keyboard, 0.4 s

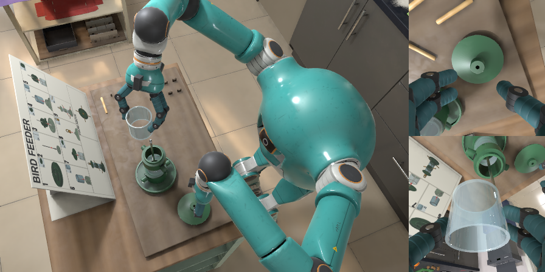R -110 708 417, -15 88 -44, 94 -1 -35, 56, tips 0 -37 145, 12 36 147, -12 35 147. L 44 896 279, -10 100 2, -11 0 -99, 44, tips 0 31 146, 12 -30 147, -12 -30 147. Base. Camera 1019, 6 88 47, 100 -7 0

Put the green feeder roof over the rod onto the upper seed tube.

R> d20 f67 s20 x15 L> x1
